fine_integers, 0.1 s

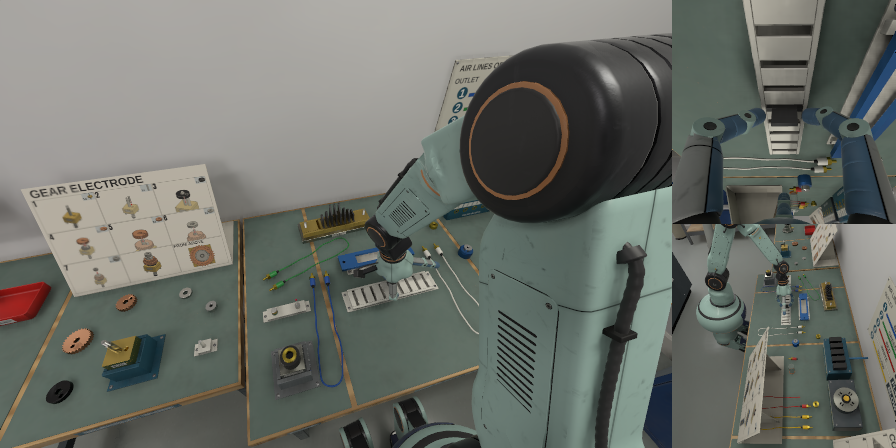R 343 -87 41, -1 -24 -97, 83 -54 13, 102, tips 0 -32 146, 28 16 147, -98 57 127. Base. Camera 52 185 650, 66 -22 -72, -32 -95 0
34300,-8689,4107,25758,13809,-1844,10217,0,-3223,14639,2754,1629,14703,-9787,5654,12656,0,0,0

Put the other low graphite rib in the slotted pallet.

34294,-8700,4137,25759,13809,-1832,10080,0,-2921,14640,2558,1478,14701,-9790,5655,12652,-22,-11,-4
